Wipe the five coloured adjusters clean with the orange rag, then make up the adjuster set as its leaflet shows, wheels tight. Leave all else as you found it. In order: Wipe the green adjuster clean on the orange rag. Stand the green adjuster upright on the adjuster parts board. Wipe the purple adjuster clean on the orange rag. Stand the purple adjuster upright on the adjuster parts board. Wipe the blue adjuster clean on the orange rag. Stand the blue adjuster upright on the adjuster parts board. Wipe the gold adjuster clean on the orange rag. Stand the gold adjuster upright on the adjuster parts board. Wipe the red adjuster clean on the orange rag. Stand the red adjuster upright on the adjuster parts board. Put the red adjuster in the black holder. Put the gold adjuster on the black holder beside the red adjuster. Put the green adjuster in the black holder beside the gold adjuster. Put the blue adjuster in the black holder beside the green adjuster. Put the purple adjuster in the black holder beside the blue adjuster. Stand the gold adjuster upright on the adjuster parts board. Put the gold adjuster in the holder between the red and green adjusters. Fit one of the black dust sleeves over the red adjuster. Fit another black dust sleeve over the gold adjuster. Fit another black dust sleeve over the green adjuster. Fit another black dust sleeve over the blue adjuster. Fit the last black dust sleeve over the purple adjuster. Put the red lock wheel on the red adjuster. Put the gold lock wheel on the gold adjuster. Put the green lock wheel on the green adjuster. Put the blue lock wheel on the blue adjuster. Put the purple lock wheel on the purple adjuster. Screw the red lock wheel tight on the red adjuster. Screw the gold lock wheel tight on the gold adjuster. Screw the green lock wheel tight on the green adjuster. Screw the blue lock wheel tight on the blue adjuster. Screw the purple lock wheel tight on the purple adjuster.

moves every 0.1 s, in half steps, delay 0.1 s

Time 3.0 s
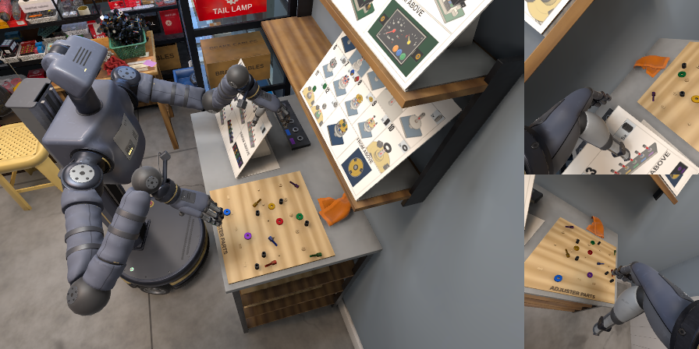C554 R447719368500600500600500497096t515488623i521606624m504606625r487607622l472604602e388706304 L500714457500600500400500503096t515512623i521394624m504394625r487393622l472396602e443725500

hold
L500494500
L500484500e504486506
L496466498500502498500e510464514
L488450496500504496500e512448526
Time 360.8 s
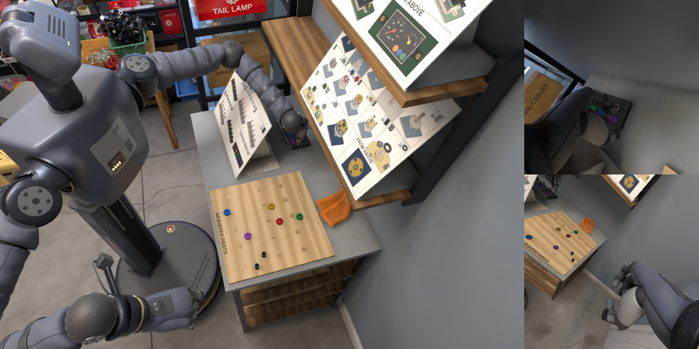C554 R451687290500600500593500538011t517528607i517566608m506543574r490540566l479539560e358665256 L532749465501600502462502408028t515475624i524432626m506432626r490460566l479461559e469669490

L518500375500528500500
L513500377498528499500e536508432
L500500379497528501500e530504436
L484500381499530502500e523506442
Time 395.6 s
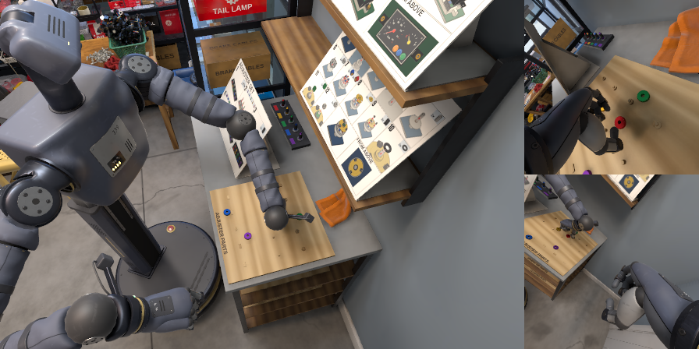C554 R451687290500600500593500538011t517528607i517566608m506543574r490540566l479539560e358665256 L508765389500600500497500400020t517478606i517428607m506456575r490460566l478461560e477686429

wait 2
L500510500
L500520500
L499532497
L499536497
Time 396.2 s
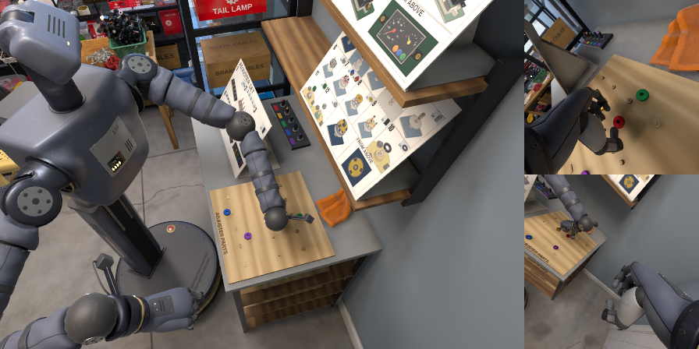C554 R451687290500600500593500538011t517528607i517566608m506543574r490540566l479539560e358665256 L509768389499600500497500400020t517478606i517428607m506456575r490460566l478461560e475688427

L500528500
L500516500
hold
hold
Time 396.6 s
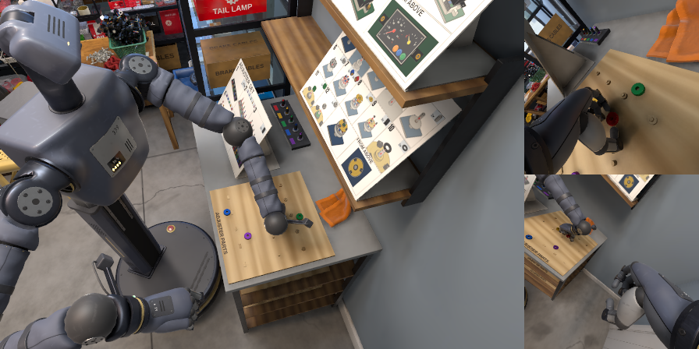C554 R451687290500600500593500538011t517528607i517566608m506543574r490540566l479539560e358665256 L508774388499600500497500400020t517478606i517428607m506456575r490460566l478461560e474691425

hold
Lt500496501i500504501
hold
Lt500496500i500505500
L500502500500498500500t500497500i500505500
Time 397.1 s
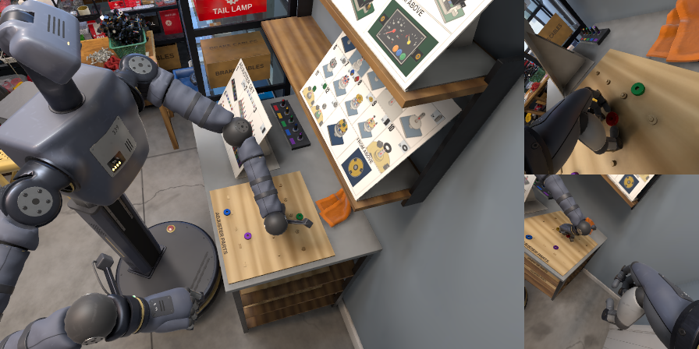C554 R451687290500600500593500538011t517528607i517566608m506543574r490540566l479539560e358665256 L508773388500600500497500400016t517475607i517432608m506456575r490460566l478461560e474690425

Li500505500
Lt500498500i500505500
Lt500501499i500501499m500500499r500500499
Lt500498498i500503498m500500497r500500497l501500498
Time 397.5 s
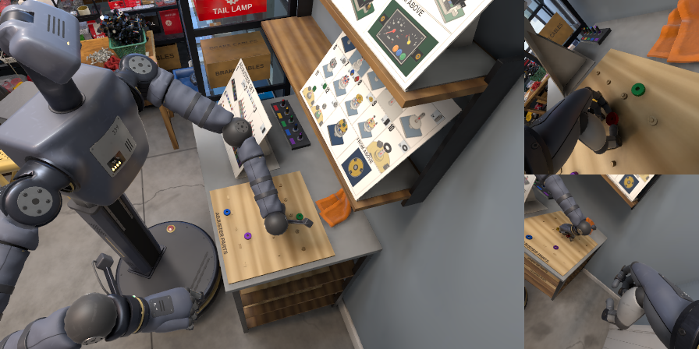C554 R451687290500600500593500538011t517528607i517566608m506543574r490540566l479539560e358665256 L508773389500600500498500400012t517473607i517435608m506456575r490460566l478461560e474691425

hold
Lt501495499i501504499m500500497r500500497l501500497
Li501505499m500500497r500500497
L500498500m500500497r500500497l501500497
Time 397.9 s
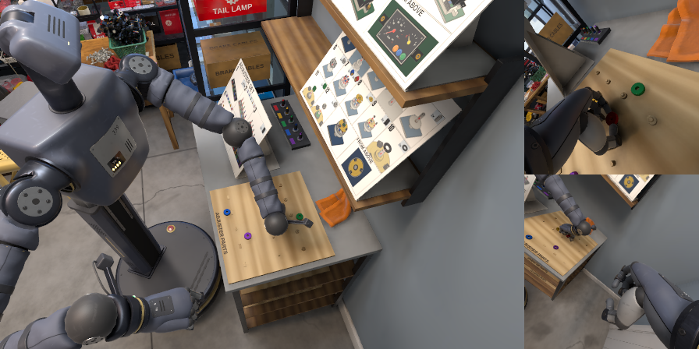C554 R451687290500600500593500538011t517528607i517566608m506543574r490540566l479539560e358665256 L508774388500600500497500400011t518472606i518435607m506456571r490460563l479461557e473691425

L500494500m500500497r500500497
L503482503m500500497r500500497l500500498
L505466508m500500497l500500498
L512452519m500500497r500499497l500500498e522470534
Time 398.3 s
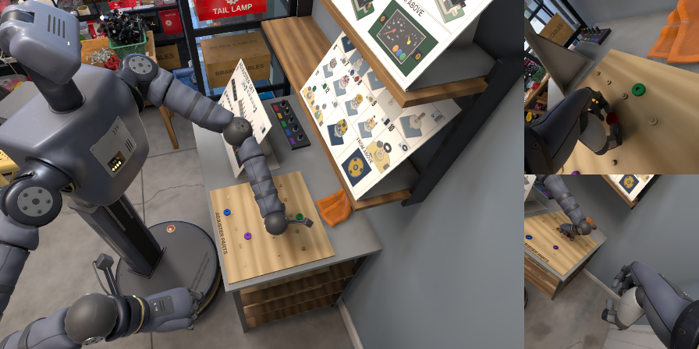C554 R451687290500600500593500538011t517528607i517566608m506543574r490540566l479539560e358665256 L509771389500600500497500400011t518472606i518435608m506456567r490460559l479461554e475689427

L520440533e526462546
L533442555500500500500t499497498m500500497l500499498e525462560
L547456575e520466567
L560474592m500499498r499499499l500499499e513474569
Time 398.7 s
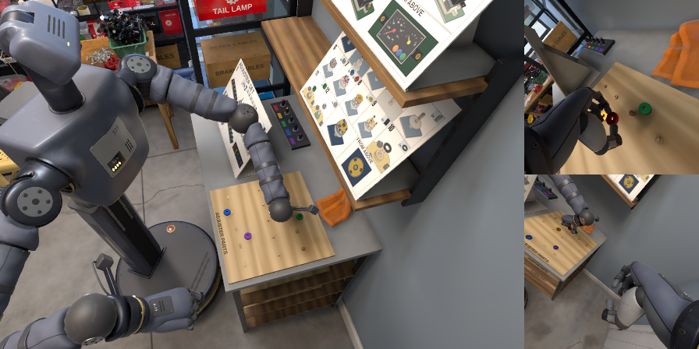C554 R451687290500600500593500538011t517528607i517566608m506543574r490540566l479539560e358665256 L514759397500600500497500400011t518472606i518435608m506456564r490459557l479460552e480681439

L567488601500498500500e506480564
L570496607e501484560
L569498608r500498499l500499500e499482555
L566498610
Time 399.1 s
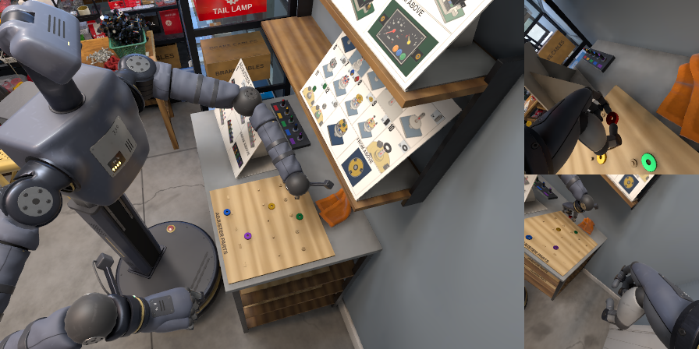C554 R451687290500600500593500538011t517528607i517566608m506543574r490540566l479539560e358665256 L528757419500600500498500400011t518472606i518435608m506455562r490459556l478459551e481677452

L564498609499500497500
L553500611
L537500614
L515500616501498498500e486486567
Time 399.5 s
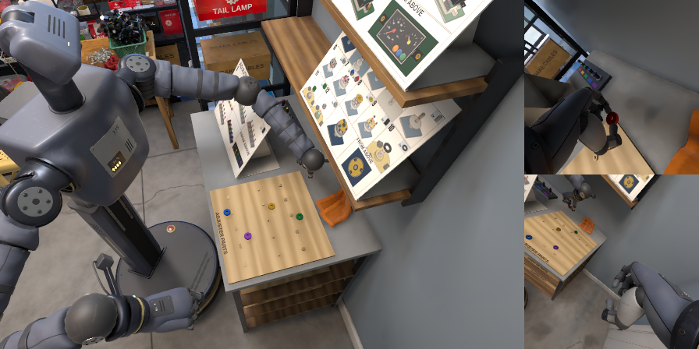C554 R451687290500600500593500538011t517528607i517566608m506543574r490540566l479539560e358665256 L541757443500600499498499400011t518472606i518435608m506455562r490457556l478458551e480676462

L491500618e480482582
L474500618e469482595
L466498622e460482598
L464498621498498499500e459480589
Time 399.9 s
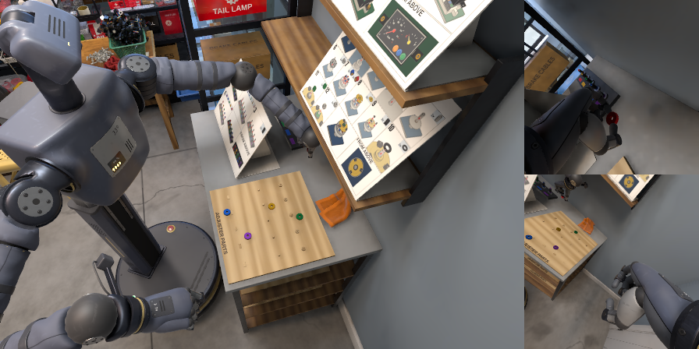C554 R451687290500600500593500538011t517528607i517566608m506543574r490540566l479539560e359665256 L539757468501600499499499400011t518472606i518435608m506455562r490457556l478458551e474672481

L464500621
L464502621
L462500620
L461500622
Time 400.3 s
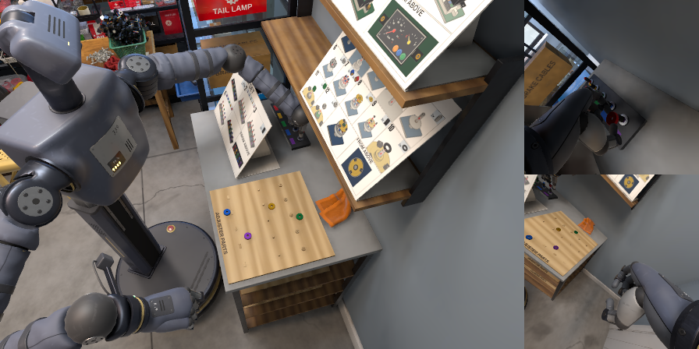C554 R451687290500600500593500538011t517528607i517566608m506543574r490540566l479539560e359665256 L531757494501600498500498400011t518472606i518435608m506455562r490457556l478458551e463669497

L460500622
L460500622499498497500
L463500618
L466502615
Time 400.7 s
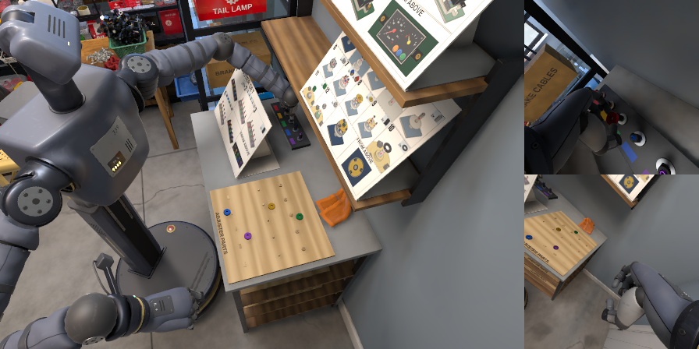C554 R451687290500600500593500538011t517528607i517566608m506543574r490540566l479539560e359665256 L523757520502600498500498400011t518472606i518435608m506455562r490457556l478458551e452666508

L468504605e473484522
L473506586e482490515
L480508559
L487508536
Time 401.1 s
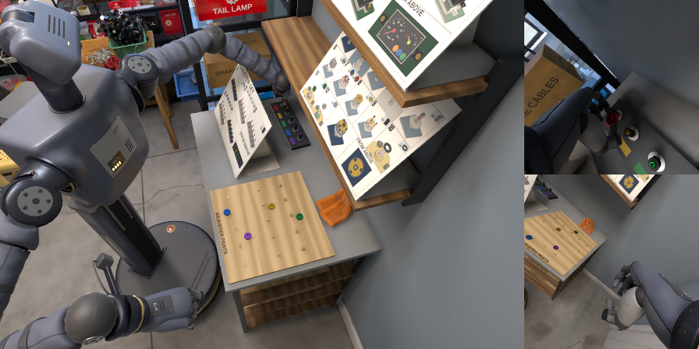C554 R451687290500600500593500538011t517528607i517566608m506543574r490540566l479539560e359665256 L516758540502600497501497400011t518472606i518435608m506455562r490457556l478458551e448664512

L494506515
L499504504
hold
hold
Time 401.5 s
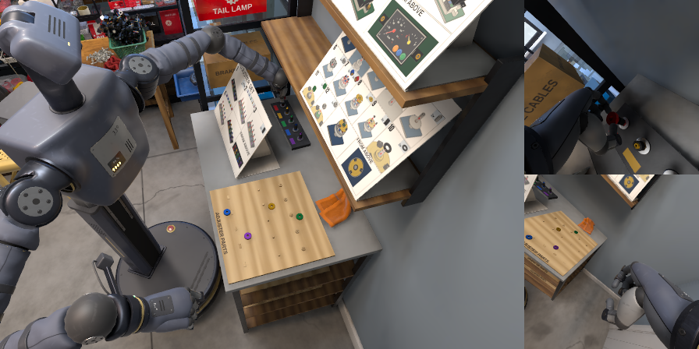C554 R451687290500600500593500538011t517528607i517566608m506543574r490540566l479539560e359665256 L515760544502600498501498400011t518472606i518435608m506455562r490457556l478458551e448665512

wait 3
Lt500498499i501506497
hold
hold
L501502496501500503500
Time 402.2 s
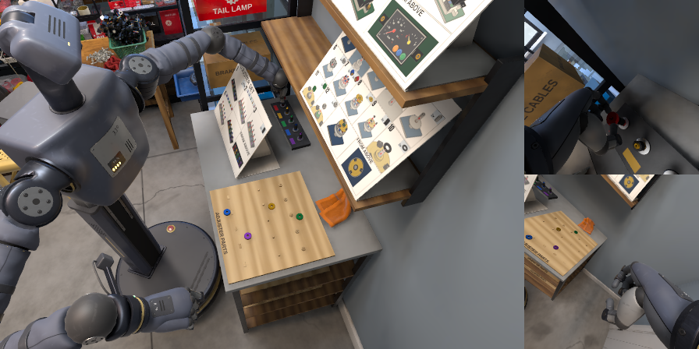C554 R451687290500600500593500538011t517528607i517566608m506543574r490540566l479539560e359665256 L515760543502600498501498400011t518472606i518435608m506455562r490457556l478458551e448665512

L504504495503500503500
L504506495503500503500
L503508497
L501506498502500501500
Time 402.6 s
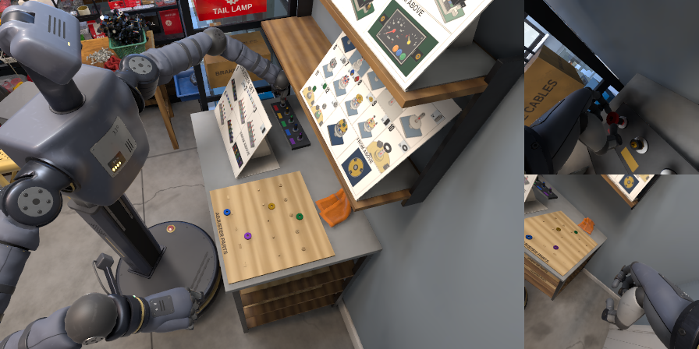C554 R451687290500600500593500538011t517528607i517566608m506543574r490540566l479539560e359665256 L516761543500600499501499400011t518472606i518435608m506455562r490457556l478458551e450666510

L501504498
L501504498
L501504498
hold
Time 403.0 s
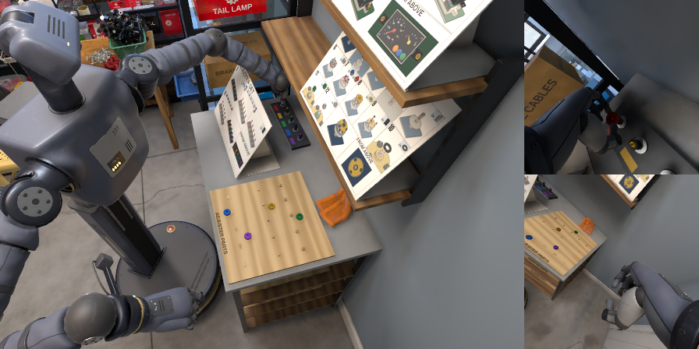C554 R451687290500600500593500538011t517528607i517566608m506543574r490540566l479539560e359665256 L516761543500600500501500400011t518472606i518435607m506455562r490457556l478458551e450666510

hold
Lt499498499i501505498
Lt499499500i500502500
Lt500501500i500499500
Lt500502500i500498500
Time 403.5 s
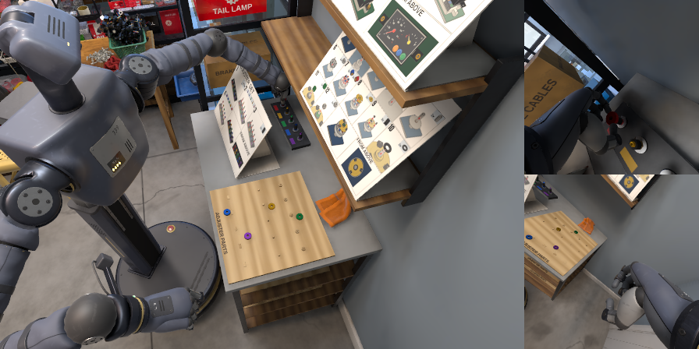C554 R451687290500600500593500538011t517528607i517566608m506543574r490540566l479539560e359665256 L516761542500600500501500400012t518472606i518434608m506455562r490457556l478458551e450666510

Lt500504501i500497500
Lt500505501i500496500
Lt499504500i499496500m500501504r500502504l501502502
Lm500501506r500501504l501503503
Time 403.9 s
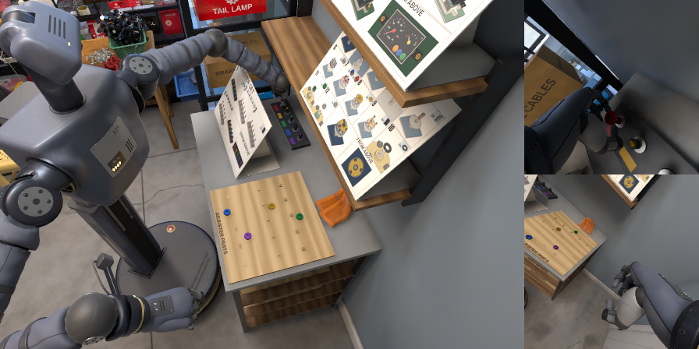C554 R451687290500600500593500538011t517528607i517566608m506543574r490540566l479539560e359665256 L516762542500600500501500400019t518477607i517430607m506456563r490458556l478459552e450666510

Lm500500507r500502507l501502505
Lm500500506
Lm500500505r500500504l500500503
Lm500500504r500500502
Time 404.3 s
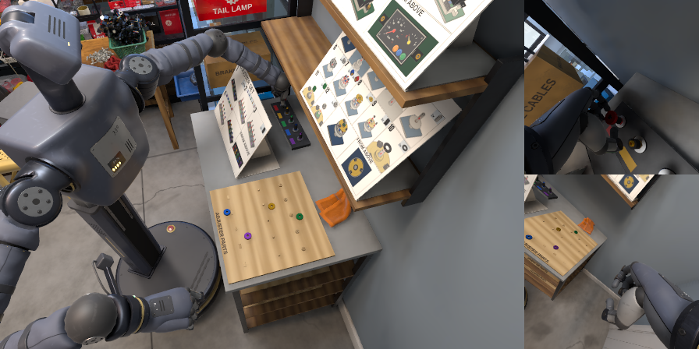C554 R451687290500600500593500538011t517528607i517566608m506543574r490540566l479539560e359665256 L516762542500600500501500400020t517478607i517429607m506456572r490459563l479461557e450666510

Lr500500502l500500502
Li500499500
L500496500r500500502l501500502
L500492500
L500484500l500500501
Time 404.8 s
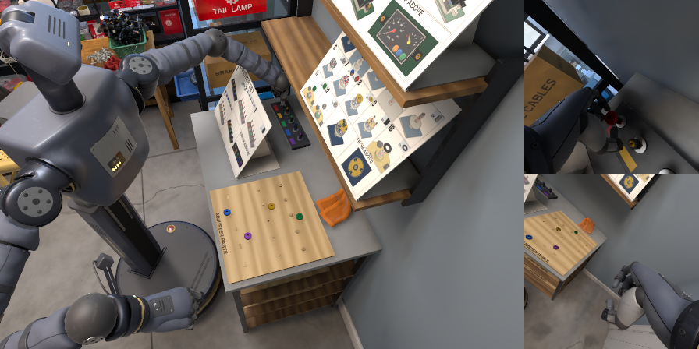C554 R451687290500600500593500538011t517528607i517566608m506543574r490540566l479539560e359665256 L516761542500600500501500400021t517478607i517428607m506456574r490459566l479461559e450666510

L501474498
L507462505504504500500
L514456514509508499500
L523462500512514496500
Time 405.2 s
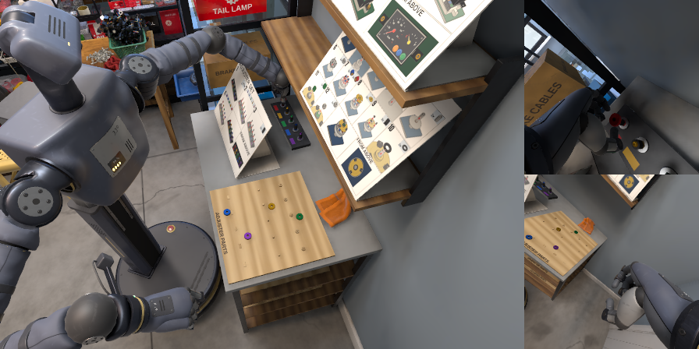C554 R451687290500600500593500538011t517528607i517566608m506543574r490540566l479539560e359665256 L517755543501600502499502400021t517478607i517428607m506456574r490459566l478461560e448663512

L531474473515518495500
L535490428511520498500
L538502386504520500500
L540508363500518500500e538508471
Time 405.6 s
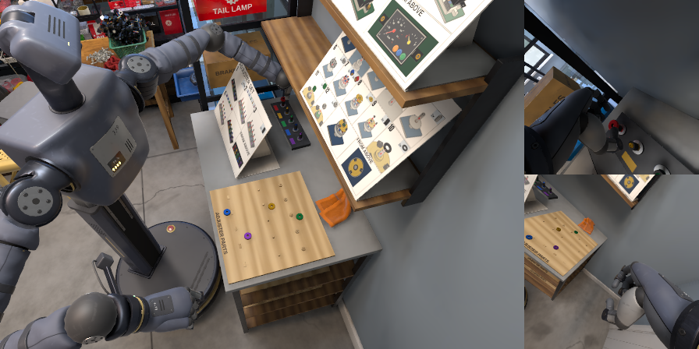C554 R451687290500600500593500538011t517528607i517566608m506543574r490540566l479539560e359665256 L523750534504599510486511402021t517478607i517428607m506456574r490459566l478461560e450663511

L537508360498516499500e543508465
L537506360497516501500
L537506360497516503500
L539504359497516503500
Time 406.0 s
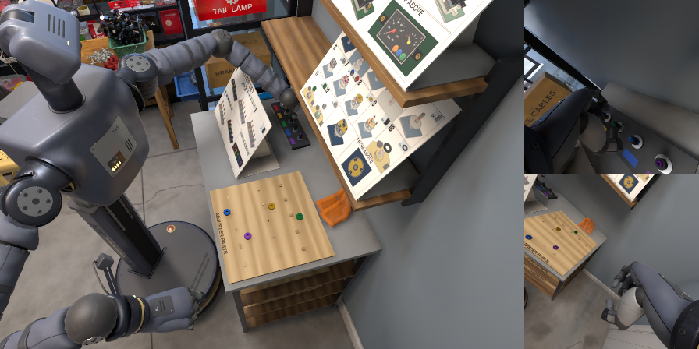C554 R451687290500600500593500538011t517528607i517566608m506543574r490540566l479539560e358665256 L532752504504600509474509404021t517478607i517428607m506456574r490459566l478461560e460666502

L540502361495516502500e555514437
L540500363494516504500
L536498366496516505500
L527500367497516503500
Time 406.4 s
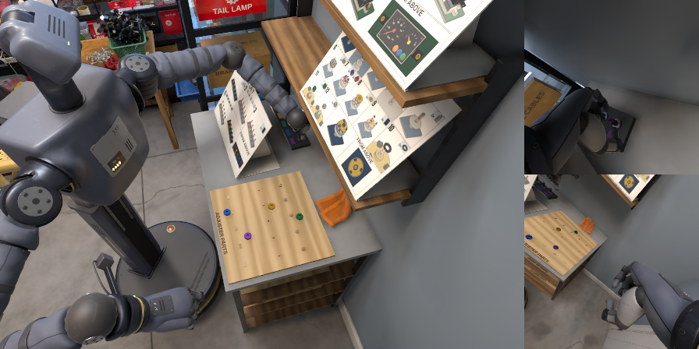C554 R451687290500600500593500538011t517528607i517566608m506543574r490540566l479539560e358665256 L540752474503600505462506407021t517478607i517428607m506456574r490459566l478461560e471669488

L515500371497518503500e536512432
L491502380497518503500e526504448
L463502386497518501500e514502467
L436504396497518501500e507506481
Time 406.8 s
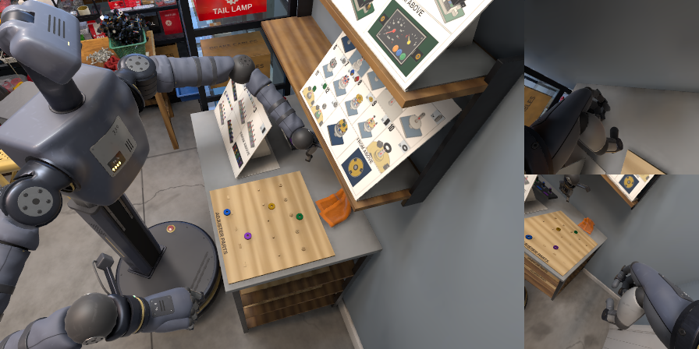C554 R451687290500600500593500538011t517528607i517566608m506543574r490540566l479539560e359665256 L541752448501600503451503413021t517478607i517428607m506456574r490459566l478461560e476671476

L419506402497518501500e503508486
L409506407497520503500e504510484
L406504408497520501500e506510479
L411510412497518501500e507518469
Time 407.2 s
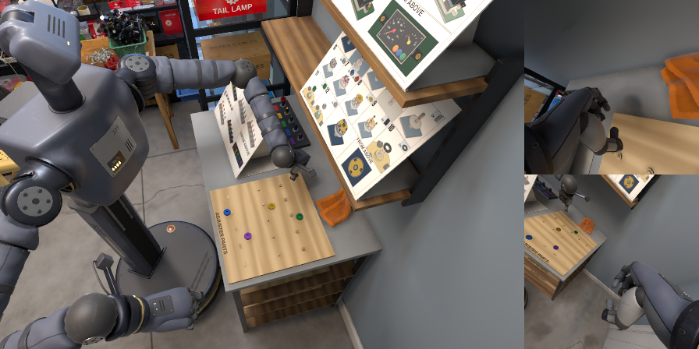C554 R451687290500600500593500538011t517528607i517566608m506543574r490540566l479539560e358665256 L523753427501600501439501421021t517478607i517428607m506456574r490459566l478461560e477673472

L417520418499516502500e506526460
L427534431499514502500e504532455
L440544444499512502500e501534458
L457544461499510502500e498530465
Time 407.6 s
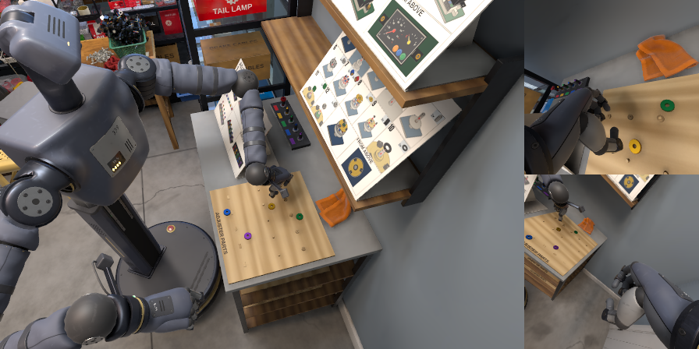C554 R451687290500600500593500538011t517528607i517566608m506543574r490540566l479539560e359665256 L507758410500600500430500428021t517478607i517428607m506456574r490459566l478461560e478679464

L473538475500506500500
L488526487
L495514496
hold
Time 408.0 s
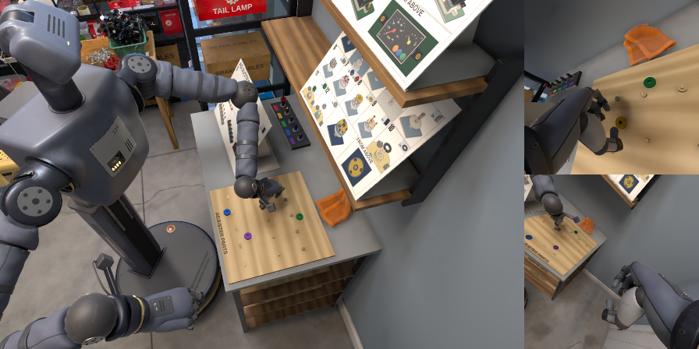C554 R451687290500600500593500538011t517528607i517566608m506543574r490540566l479539560e358665256 L501766405500600501428501431021t517478607i517428607m506456574r490459566l478461560e478683460

hold
L500500500
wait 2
L500508500
L500520500
L500532500
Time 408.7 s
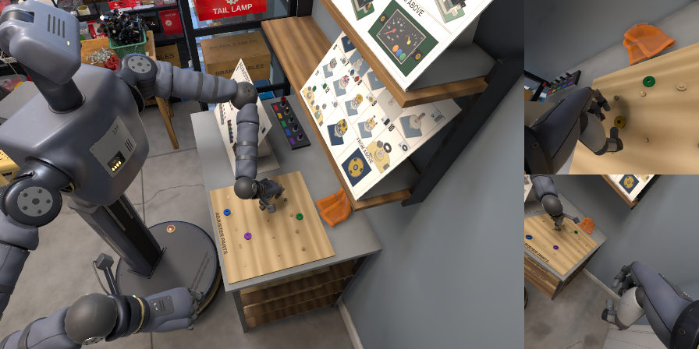C554 R451687290500600500593500538011t517528607i517566608m506543574r490540566l479539560e358665256 L502767405500600500428500431021t517478607i517428607m506456574r490459566l478461560e477684459

L500536500
L500526500
L500516500498502499500
hold
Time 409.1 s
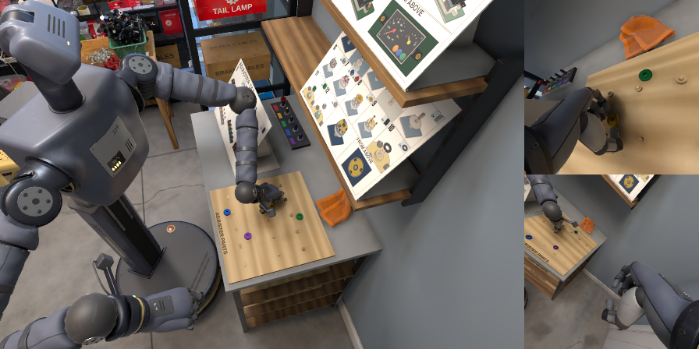C554 R451687290500600500593500538011t517528607i517566608m506543574r490540566l479539560e358665256 L502773405500600500428500431021t517478607i517428607m506456574r490459566l478461560e476687458

L499502502500500500500
hold
L500500500
Lt500496500i500504501
Lt500495500
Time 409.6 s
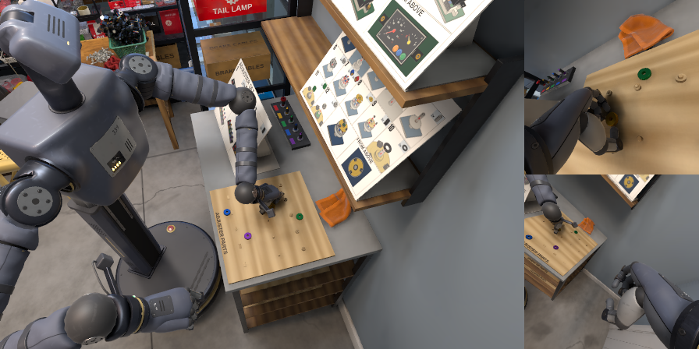C554 R451687290500600500593500538011t517528607i517566608m506543574r490540566l479539560e358665256 L502774405500600500427500431021t517478607i517428607m506456574r490459566l478461560e476688458

Li501505501
Li501505500
Lt501499500i501505500
Lt500503500i500501500
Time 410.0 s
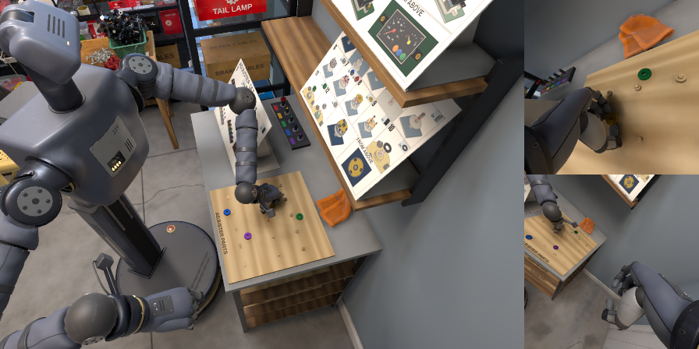C554 R451687290500600500593500538011t517528607i517566608m506543574r490540566l479539560e358665256 L502773405500600500427500431013t517473607i518434608m506456574r490459566l478461560e476688458

Lt500500499i500502499m500500499r500500499l501500499
Lt500497498i500503498m500500497r500500497l501500497
L500498500
L502490501t501496499i501505499m500500497r500500497l501500497
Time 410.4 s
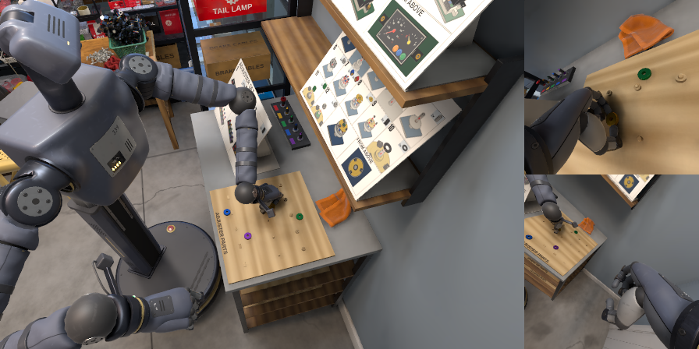C554 R451687290500600500593500538011t517528607i517566608m506543574r490540566l479539560e358665256 L502774405500600500427500431013t517473606i518435607m506456572r490459564l479461558e476688458

L505474504t500498500m500500497r500500497l501499497e508482507
L509460510t500499500i501503499m500500497e510470519
L520444520501508498500i500503499m500500497r500500497l500499498e509460533
L533436531501518496500r500499498e505452549
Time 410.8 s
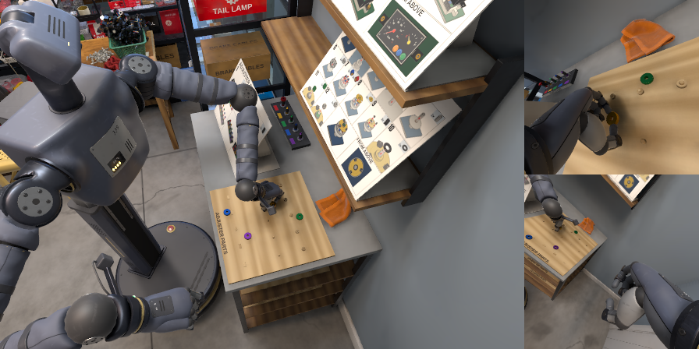C554 R451687290500600500593500538011t517528607i517566608m506543574r490540566l479539560e359665256 L503767406500600500427500432012t517473607i518435608m506456568r490459561l479460555e478682462

L552440549503524497500e501446562
L570452564503526497500e493448570
L584468573503520499500e489454566
L592482581502512501500e487464553
